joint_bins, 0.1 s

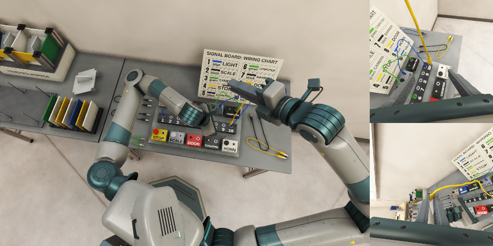R joints 122 43 -70 109 -62 59 -89, 507 -21 608, 31 81 -50, 0 -53 -85, 12. L joints 83 23 -65 131 -111 93 -125, 514 -34 255, 39 -41 -82, -72 -69 0, 100. Torso joints 713. Base. Camera 150 -53 1157, 30 17 -94, 50 -87 0

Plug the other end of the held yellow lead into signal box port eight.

128 128 128 128 128 128 128 1 128 128 128 128 128 128 128 198 128 128 128 128
